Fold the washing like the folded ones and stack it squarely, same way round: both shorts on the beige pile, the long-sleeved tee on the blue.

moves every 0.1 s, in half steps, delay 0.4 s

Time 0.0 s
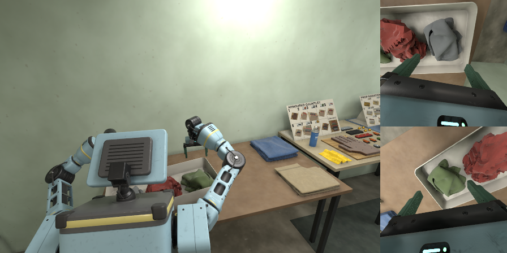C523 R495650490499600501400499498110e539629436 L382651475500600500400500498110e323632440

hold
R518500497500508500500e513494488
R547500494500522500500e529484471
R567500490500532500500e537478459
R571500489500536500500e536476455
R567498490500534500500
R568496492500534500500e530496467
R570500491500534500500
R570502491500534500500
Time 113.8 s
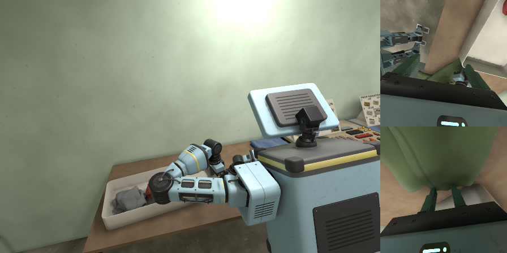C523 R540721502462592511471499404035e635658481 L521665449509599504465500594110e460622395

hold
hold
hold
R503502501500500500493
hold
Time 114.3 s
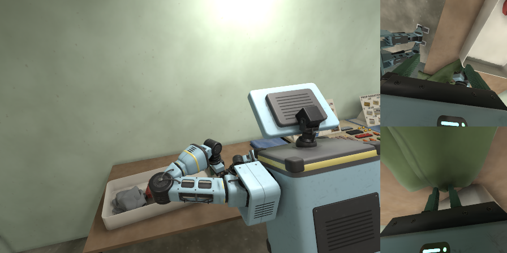C523 R540721502462592511471500404024e635658481 L521665449509599504465500594110e460622395

R500502500
R499502498499500498494
hold
R500502500
R500502500500500500496
hold
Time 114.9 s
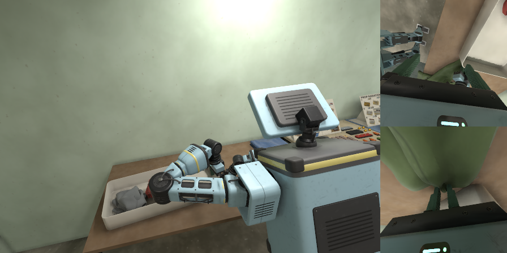C523 R540721502462592511471500404012e635658481 L521665449509599504465500594110e460622395

hold
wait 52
R510476509499504498500
R521450520499506496500
R525436524499508496495
R525436524499510496500
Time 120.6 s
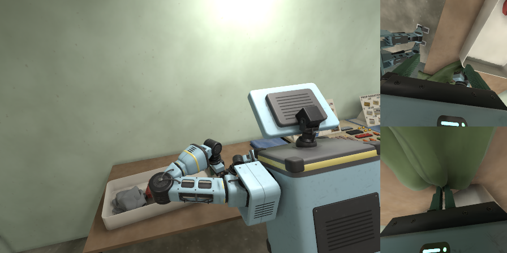C523 R540721502462592511471500404008e635658481 L521665449509599504465500594110e460622395

R523436525499508496500
R522442523499508496500
R514464514
R505488507499502498500
hold
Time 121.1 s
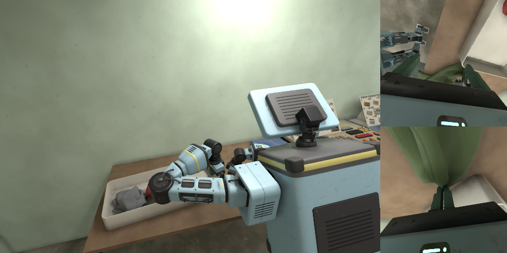C523 R545707507466593512465500406005e640651486 L521665449509599504465500594110e460622395

hold
hold
hold
R515476511500508500500e515480509
R530450522500518500500
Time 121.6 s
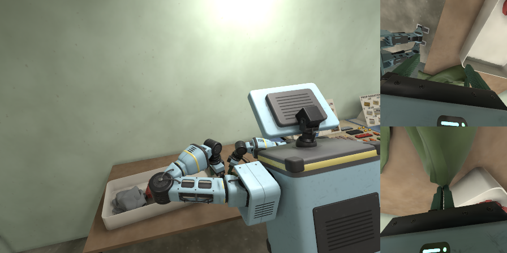C523 R548701510468594513462500407005e641649487 L521665449509599504465500594110e460622395

R539438527500520500500
R538444524500520500500
R535442527500520500500
R535442529499520498500
R535440529500520500500
R538442530500522500500
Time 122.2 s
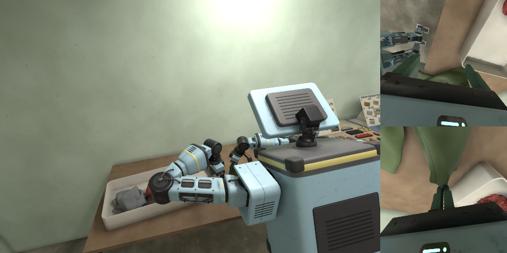C523 R554691514469594517452500412005e647642490 L521665449509599504465500594110e460622395

R545450536497524499500
R551458540497526497500e527470508
R553460541497526497500
R555460540497526497500
R555460540497526497500
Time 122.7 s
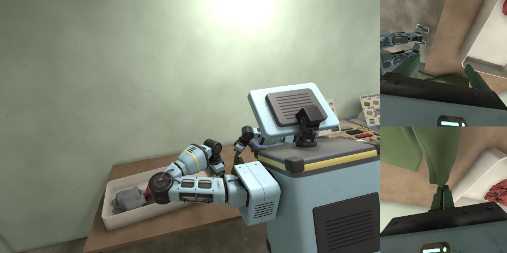C523 R564675522473594522436500423004e654635493 L521665449509599504465500594110e460622395

R555468540496526495500
R556498538496522495500
R555530534494516496500
R558548533494514496500
R558548531495514498500e534516499
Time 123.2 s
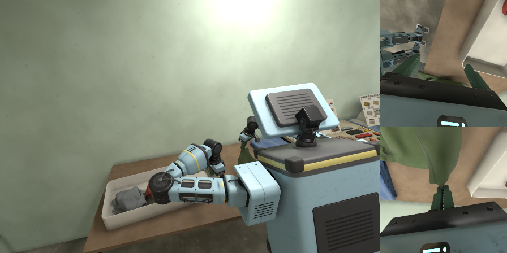C523 R579665533481595525419499441004e661629494 L521665449509599504465499594110e460622395

R558546531495514498500
R560546532494514496500
R562548531494512496500
R559546530495512498500
R554550526495512498500
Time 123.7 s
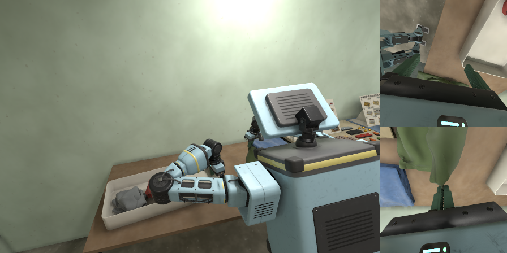C523 R594673541487597522411499454004e669633494 L521665449509599504465499594110e460622395

R545558521494512496500
R541564520494512496500
R539564521495510498500
R539564521495510498500
R541564520495510498500e499518496
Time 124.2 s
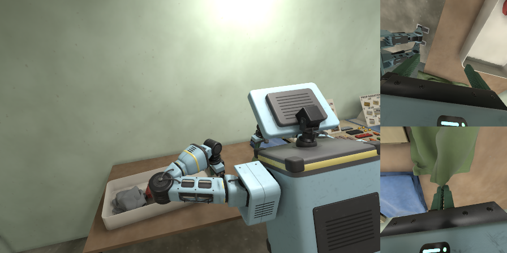C523 R609687549492598518407499464004e675639493 L521665449509599504465500594110e460622395

R541564520495510498500
R539558521495510498500
R524538512
hold
R500500500500500500500
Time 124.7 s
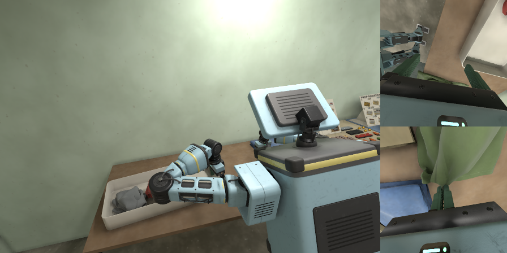C523 R620704554496599513404500474004e675645492 L521665449509599504465499594110e460622395

hold
hold
hold
hold
hold
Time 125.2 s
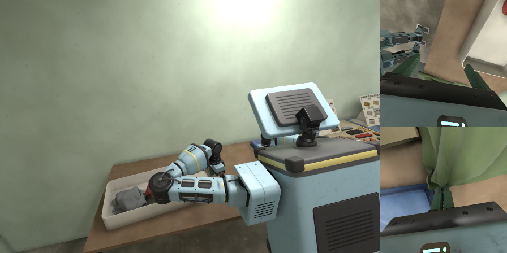C523 R624711556497599511403500477004e674647491 L521665449509599504465500594110e460622395

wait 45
L529508525499500503500
L556514549498502505500
L570516560497502508500e530490628
L569514559497502508500
L568514557499502507500
L568516557499502507500
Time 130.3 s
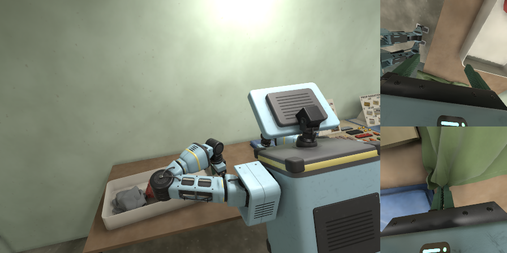C523 R624710556497599511403500477004e674647491 L527666454508600503466500594110e462621406

L569518559499502507500
L571518558499502507500
L570518556499502507500
L567516555499502507500e573496574
L567518555499502507500
